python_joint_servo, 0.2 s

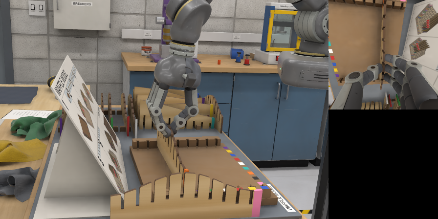R joints -30 42 29 97 -48 52 38, 446 456 136, 11 2 -99, 90 42 11, 0, tips 0 -12 175, 30 11 178, 0 11 178, -30 11 178. Torso joints 864. Base. Camera 275 1353 428, 19 -94 -27, -98 -21 5
arm.servo_j([-0.529, 0.737, 0.502, 1.700, -0.831, 0.902, 0.663])
arm.gripper.move(0.000)
arm.move_thumb(0.000, -0.012, 0.175)
arm.move_index(0.030, 0.011, 0.178)
arm.move_middle(0.000, 0.011, 0.178)
arm.move_ring(-0.030, 0.011, 0.178)
torso.move(0.864)
base.move(0.000, 0.000, 0.000)

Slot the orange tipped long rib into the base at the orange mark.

arm.servo_j([-0.533, 0.745, 0.498, 1.701, -0.832, 0.891, 0.671])
arm.move_thumb(0.000, 0.015, 0.160)
arm.move_index(0.030, -0.004, 0.171)
arm.move_middle(0.000, -0.003, 0.171)
arm.move_ring(-0.030, -0.004, 0.171)
